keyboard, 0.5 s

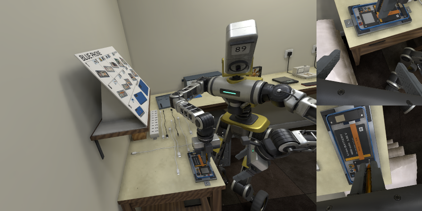R 134 552 545, 0 100 0, 100 0 6, 9. L 245 544 476, -54 79 29, 47 0 88, 110. Base. Camera 612, -7 41 91, 99 17 0

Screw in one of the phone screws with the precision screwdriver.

R> f1 e46 x9
